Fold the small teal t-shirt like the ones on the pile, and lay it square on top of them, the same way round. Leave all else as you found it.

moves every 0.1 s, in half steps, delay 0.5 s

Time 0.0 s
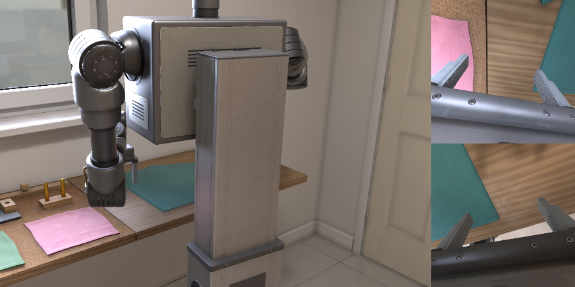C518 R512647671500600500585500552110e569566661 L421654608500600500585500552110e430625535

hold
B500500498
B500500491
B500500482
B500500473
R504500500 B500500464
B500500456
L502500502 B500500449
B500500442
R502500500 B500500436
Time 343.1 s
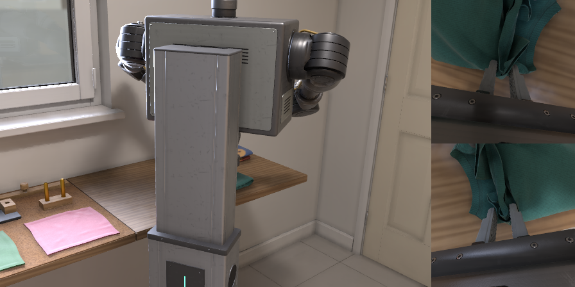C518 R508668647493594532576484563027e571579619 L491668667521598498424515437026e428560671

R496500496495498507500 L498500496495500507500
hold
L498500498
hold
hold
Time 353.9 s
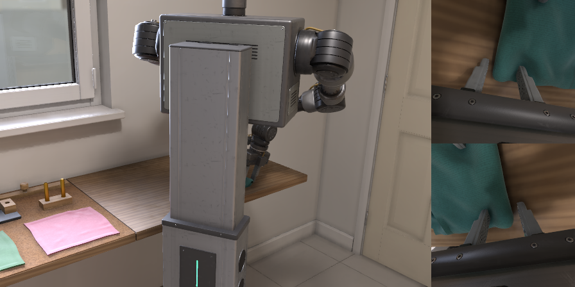C518 R533672667475597502576518563047e597579635 L516672687495597478425482437048e475564687

L500504498498502500500
hold
hold
R500504500
L500502498
hold
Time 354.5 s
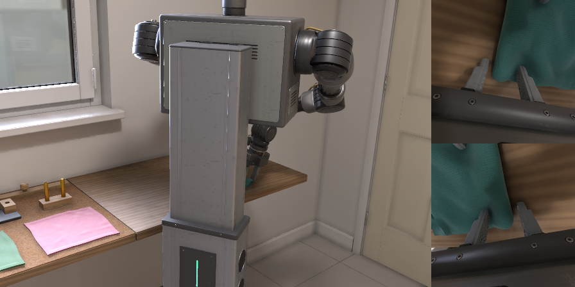C518 R533672667475597502576518563047e596579635 L516673687495597478425482437048e475565686

hold
L500504500500500500500
L500504500502500498500
R500504500502500498500
L500504500502500496500
R500504500502498498500 L500504500502500496500
R500504500502500498500 L500504500504500496500
R500504500502500498497 L500504500502500498503
R498502498 L500502498500500500503
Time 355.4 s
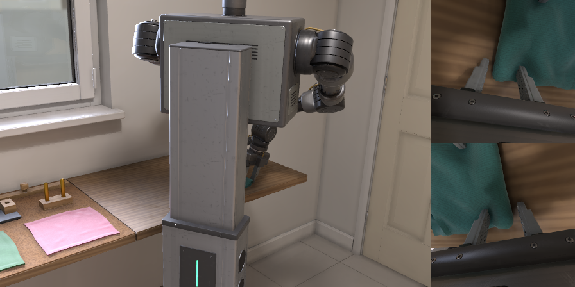C518 R533672667475597503576518563047e596579635 L516673687496598479424483437048e475565686

L498502498498500500497
R498504498498500502500 L500504498498500502497
R498504498498500502497 L498504498
R498502496498500502500 L498502496498500502497
R496504496498500502497 L498502496496500502500
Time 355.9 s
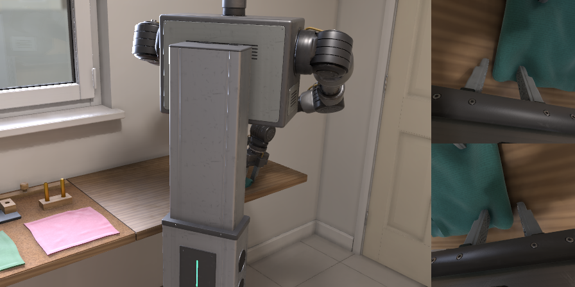C518 R533673667477597504576515563047e596579635 L516673687498598480424486437049e472565687

R496504498496500502500 L498504496
R498502498496500502497 L498502498496500502497
R496502498 L496504496496500502500
R496502498498500504497 L496502496496500504497
R496504498496500504500
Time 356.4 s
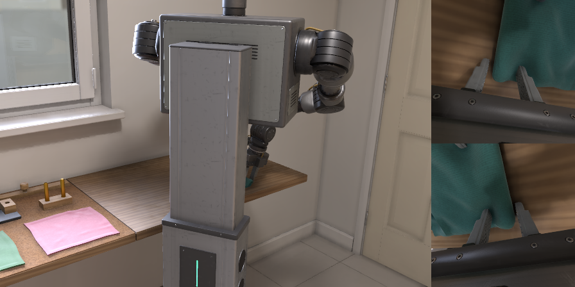C518 R532673666476597503575517563039e596579634 L515673686497598479424484437042e473565687

R498502498496500504497 L496504496496500504497
R498504496496500504500 L496504496496500504500
R496504496496500504497 L496502496495500507497
R498504496494500505500 L493502495495500507500
R496502496494500505497 L496502496495500507497
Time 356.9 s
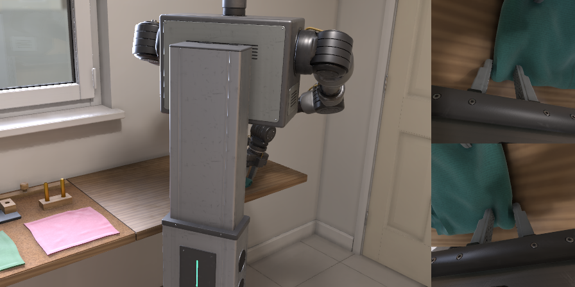C518 R532673666473596501575520563033e596580634 L515673686494597477424481437036e474565687

R496502496495500507500 L493504495494500505500
R496502496496500504497 L496502496496500504497
hold
L498502498498500502497
hold
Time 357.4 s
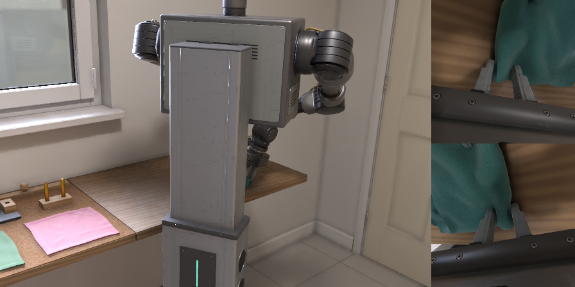C518 R532673666470595498574525562025e596580634 L514673685490596474425476438028e477565686

L500502500500500500500
hold
hold
hold
R496502498500500502497 L498502500500500500497
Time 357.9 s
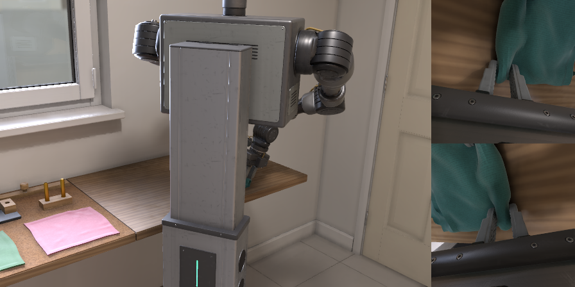C518 R531673665468595496574527562023e596580634 L514673685488595472426473439023e480566685

hold
R496502496500500500497 L496502500500500500497
L496500498
R496502496500500500497 L496500498500500498497
R496500496 L496500498
R496500496500500500497 L498500498500500500497
L498500498
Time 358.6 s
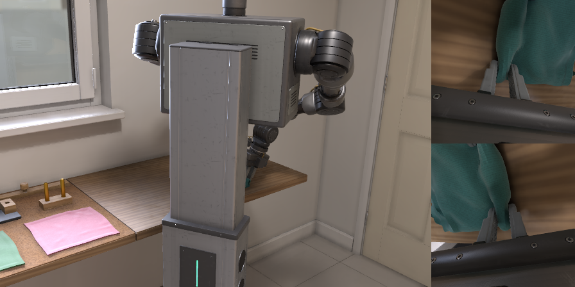C518 R531673665467594496574528562020e597580634 L513673685488595472426473439020e480566685

R498502498500500500497
hold
R500502500
R500502500500500500497 L500500500500500500497
hold
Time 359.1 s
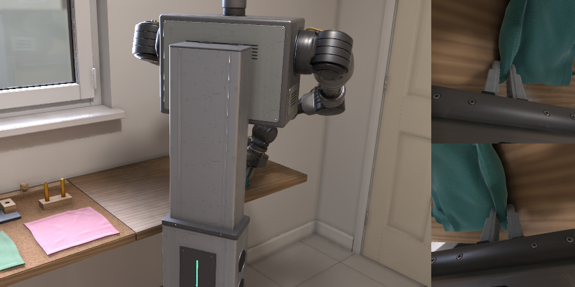C518 R530672664468595496574528562013e596581633 L513673684489595472426473439013e478566685

R500502498
hold
R500502500500500498497 L498500500500500500497
R500502500 L498500500500500500507
L500502500500500500507
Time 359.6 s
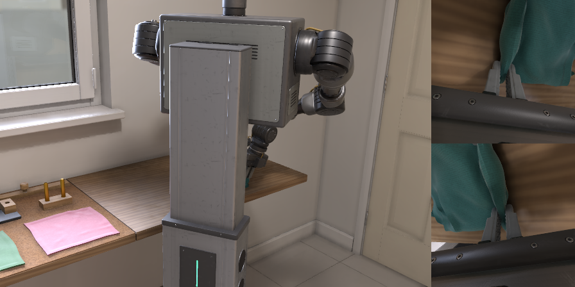C518 R530672664467594496574528562010e596581633 L512672684488595472426473439011e478565685

L500502500
hold
hold
hold
hold
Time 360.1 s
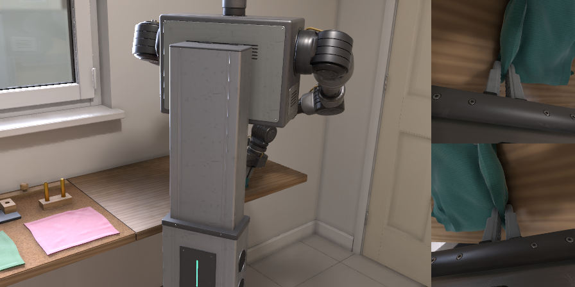C518 R529672664468595496574528562009e596581634 L512672684488595472426473439010e478565685

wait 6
R500500500 L500498500
R500494500 L500494500502500500500
R500490500 L500490500
R500488502502500498500 L500488500502500498500
R500488502 L500488500
R500488500502500498500 L500488500502500498500
R500488500 L500488498
R502488498502500498500 L500488498502500498500
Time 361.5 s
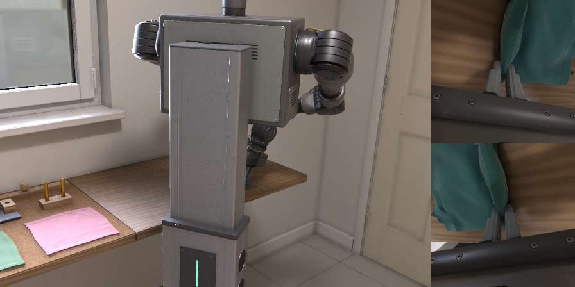C518 R529671664468595496574528562008e596580634 L512672684488595472426473438010e478565686

R502488498 L500488498
R502488498502500498500 L500488500
R500488498 L500488500500500498500
L500492500
L500496498
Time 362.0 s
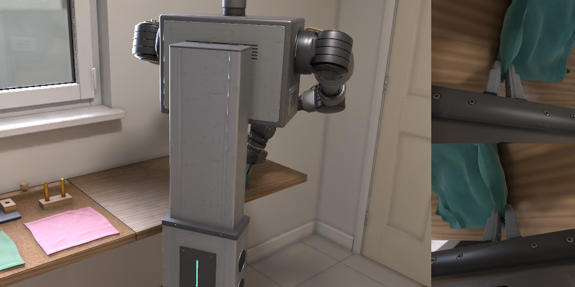C518 R529668664469595497574526562008e597579634 L512669684490596474426475438009e475563687

hold
hold
hold
R500494500502500498500 L500494500502500500500
R500488500504500498500 L500488500
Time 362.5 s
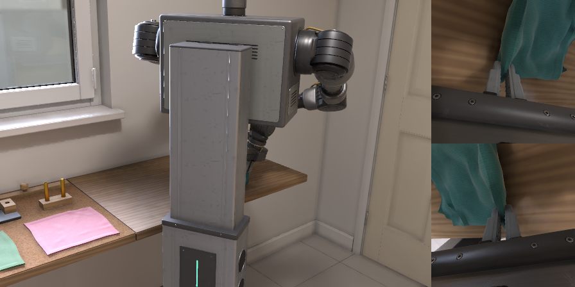C518 R529666664471596498575524562008e598578635 L512666684491596474425476438009e472561688

R498484500504500498500 L498484500502500498500
R500482500502500498500 L496482498502500498500
R500480498502498498500 L498480500502500498500
R500478498502500496500 L498480500502502498500
R500478496504500496500 L498480498502500496500
R500476496 L496478498504500496500
R498474496504500498500 L496474496504500496500
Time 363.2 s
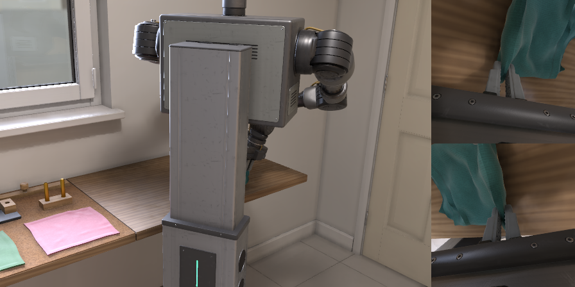C518 R529664664472596500575522562008e598577635 L512664684492596475425477438009e471559689

R496472496504500496500 L496472496
R495470494504500496500 L498472496502500496500
R493470495504500496500 L498470496504500496500
R495468494504500496500e495474513 L496468496504500496500
R493468495504500496500 L498466496504500496500
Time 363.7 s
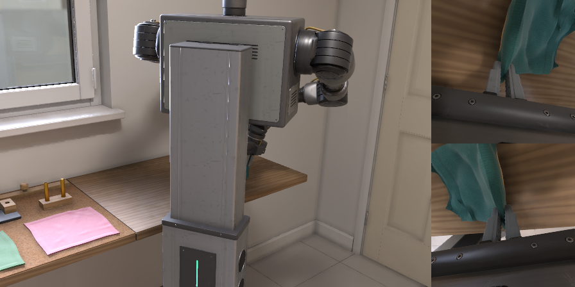C518 R529659663474597502575519563008e599574636 L511659684494597477424481437009e466556691

R493468495504500496500 L496466496504500496500
R493468495504500496500 L495466494504500496500
R493466495504500496500e490464515 L493466495504500496500e474472505
R495464494503498494500e488452519 L493464493503500494500e474470505
R495462494505498493500e488454517 L491462495503500494500
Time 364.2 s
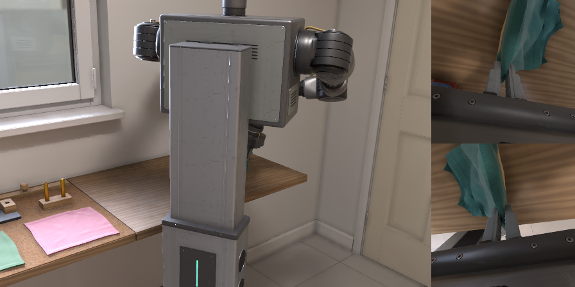C518 R528652662477597505576514563008e599570638 L511652683498598480424485437009e461551692

R495464492505500493500e488454515 L491464495504500496500
R491464493504500496500e484448516 L496464496504500496500
R493464495504500496500e482446516 L497464494504500496500
R496464496504500496500e481446514 L497464494504500496500
R495466494504500496500e481446512 L496464496504500496500
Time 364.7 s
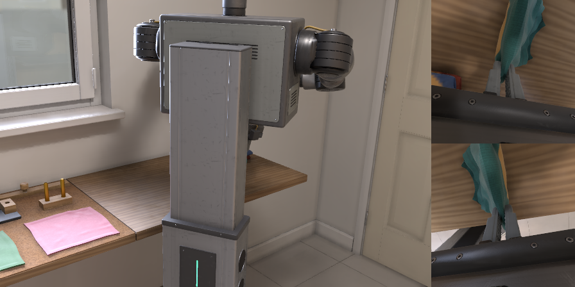C518 R526643661481598508576509564008e597561642 L509643682502599483423491437009e455545694

R496466496503500494500e481452510 L496466496503500494500
R498466498503500494500e485460508 L496468496503500494500
R498468498504500496500e487462505 L496468496504500496500
R498470498504500496500e487460505 L498468498504500496500
R498470496506500495500e480458504 L500468500504500496500
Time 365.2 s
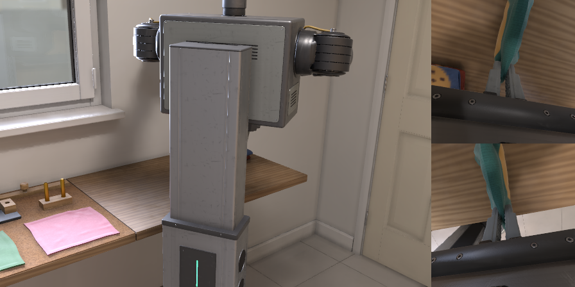C518 R525634660485598512577503564008e593549646 L508634681506599486423496436009e449539694

R498472496e482458502 L498472498502500496500
R498470498504500496500 L498470500504502496500
R500476500504500496500 L498476498
R500476500 L500474500502500498500
R500478498502500498500 L498478500502500498500
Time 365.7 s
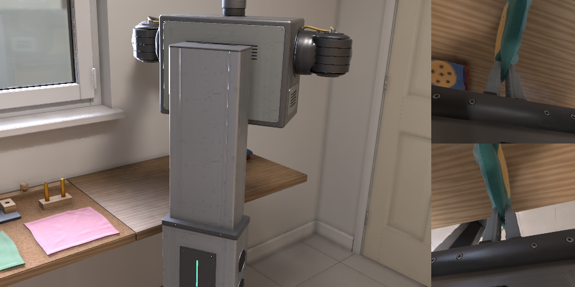C518 R524626659489598515577498564008e589538647 L507626680511599490423502436009e444534694

R500480496502500496500 L498480500502500498500
R500482498 L498482498502500498500
R500482498502500498500e492476499 L500484498502500498500
R500486500502500498500e494472499 L500486498502500498500
R500492498e492480499 L500490500502500498500
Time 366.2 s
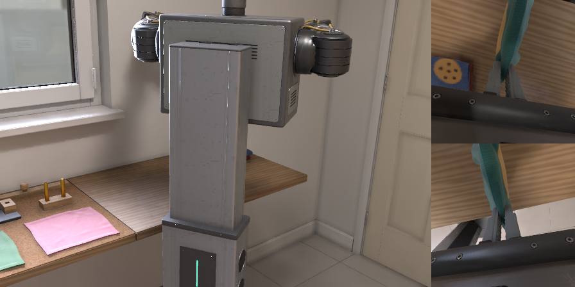C518 R524620659492598519577494564008e585530648 L507619680514599492423505437009e441530694

L500496500
hold
hold
hold
hold
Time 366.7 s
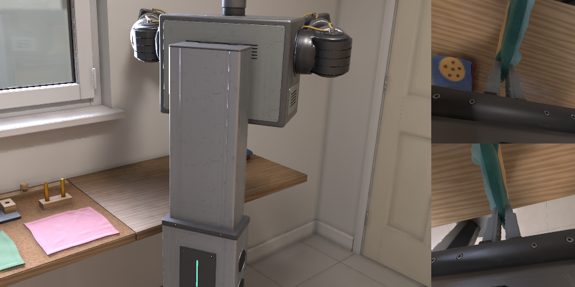C518 R524615659494598520577491564008e583525648 L506615680516599493423508437009e439527693

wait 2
B500500498
B500500490
B500500477
R504500500 L504498500 B500500463
B500500452
B500500441
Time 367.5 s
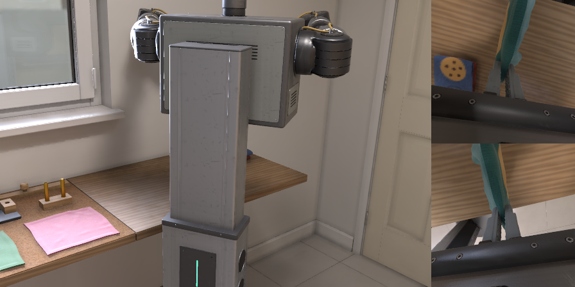C518 R524615659495598520576491564008e583524648 L506615680516598494423509437009e438527693

B500500434
R502498498 L502500498 B500500428
B500500425
B500500424
R502500498502502500500 B500500427
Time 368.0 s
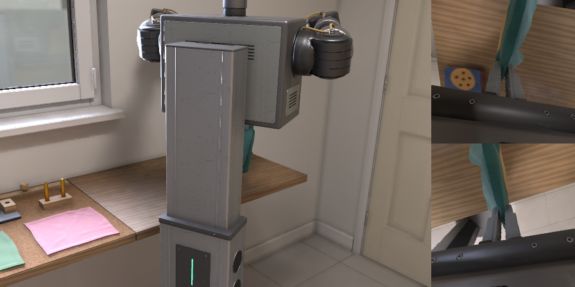C518 R533615656497598520583491556008e591524639 L519615679516598492417509445009e452527699

B500500431
B500500438
B500500447
B500500459
R496500502 B500500471
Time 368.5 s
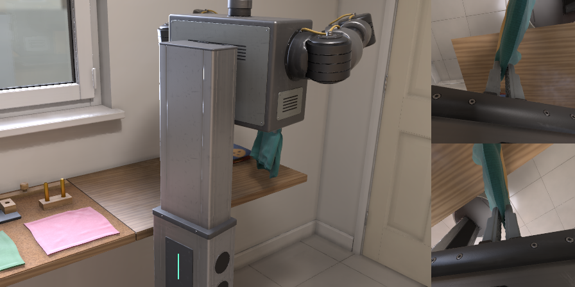C518 R559615646502598520594491532008e610524614 L550615672513598488405509469009e492527709

L496498502 B500500484
L496500504 B502500495
B509500500
L498500502 B518500501
B527500501
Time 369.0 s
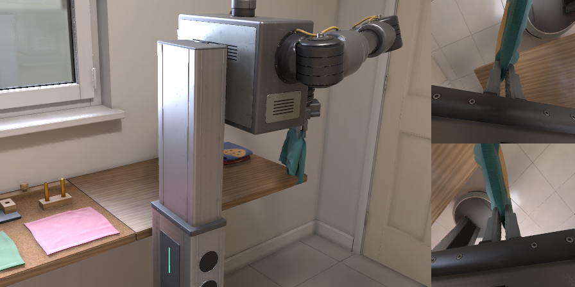C518 R576615632507598520599491510008e619524590 L573615659510598486401509490009e524527709

B536500501
B544500501
B551500501
B557500500
B562500500
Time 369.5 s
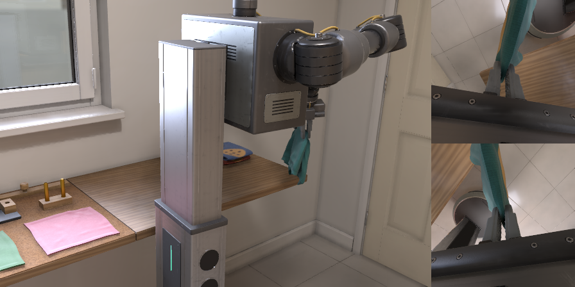C518 R580615632508598520599490507008e623524590 L578614660510598486401509493009e531527710

B566500500
L504502502 B567500501
B568500501
R498498500500498500500 B568500500
B566500500
